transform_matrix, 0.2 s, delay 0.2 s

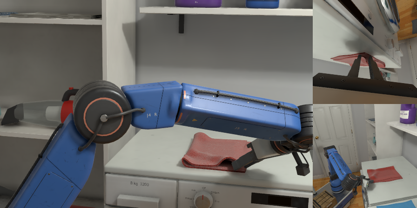R 207 -805 874, 81 0 -58, 1 100 0, 27. Camera -742 82 1319, 83 -52 -21, -53 -85 1
matrix: -0.582 0.009 0.813 0.207 0.009 1.000 -0.004 -0.805 -0.813 0.005 -0.582 0.874; gripper: 0.027

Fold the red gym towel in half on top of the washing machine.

matrix: -0.582 0.008 0.813 0.181 0.008 1.000 -0.004 -0.805 -0.813 0.005 -0.582 0.908; gripper: 0.035
